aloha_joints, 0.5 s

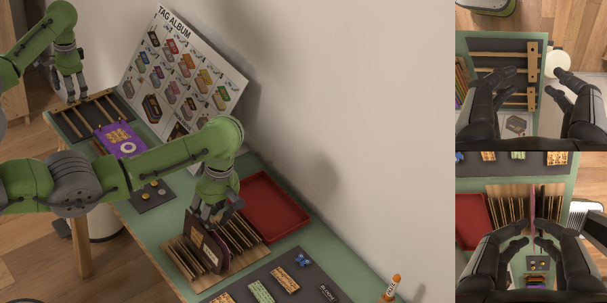R joints 5 -6 65 40 138 123 -52, 531 -240 124, 0 0 -100, -100 -7 0, 7, tips 19 -12 146, 18 12 146, -18 12 146, -18 -12 146. L joints 28 1 24 77 46 -128 -69, 443 393 58, 0 0 -100, -7 100 0, 60, tips 18 44 147, 18 -32 147, -18 -34 147, -18 33 147. Torso joints 787. Base. Camera -11 -1001 1239, 43 58 -70, 84 -53 8
[0.497, 0.014, 0.420, 1.345, 0.799, -2.233, -1.202, 0.48, 0.018, 0.044, 0.147, 0.018, -0.032, 0.147, -0.018, -0.034, 0.147, -0.018, 0.033, 0.147, 0.096, -0.111, 1.141, 0.696, 2.401, 2.139, -0.906, 0.06, 0.019, -0.012, 0.146, 0.018, 0.012, 0.146, -0.018, 0.012, 0.146, -0.018, -0.012, 0.146, 0.787, 0.000, 0.000, 0.000]

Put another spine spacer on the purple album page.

[0.497, 0.026, 0.373, 1.327, 0.738, -2.138, -1.260, 0.23, 0.018, 0.022, 0.147, 0.018, -0.020, 0.147, -0.018, -0.020, 0.147, -0.018, 0.020, 0.147, 0.095, -0.111, 1.141, 0.696, 2.401, 2.140, -0.906, 0.06, 0.019, -0.012, 0.146, 0.018, 0.011, 0.146, -0.018, 0.012, 0.146, -0.018, -0.012, 0.146, 0.787, 0.000, 0.000, 0.000]
